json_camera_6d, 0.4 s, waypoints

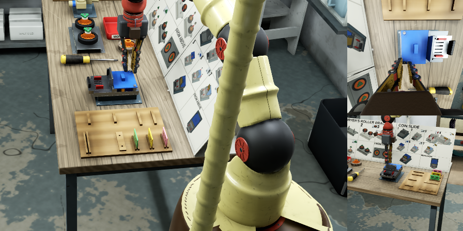R -146 -167 1932, -10 80 60, -96 8 -26, 15. Base. Camera 1113, 10 -80 -60
{"arm": {"position": [-0.146, -0.167, 1.932], "rotation": [0.255, 0.601, -0.758, -0.962, 0.075, -0.264], "gripper": 0.015}, "base": [0.000, 0.000, 0.000]}

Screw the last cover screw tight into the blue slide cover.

{"arm": {"position": [-0.145, -0.166, 1.934], "rotation": [0.246, 0.601, -0.761, -0.964, 0.071, -0.256], "gripper": 0.006}, "base": [0.000, 0.000, 0.000]}
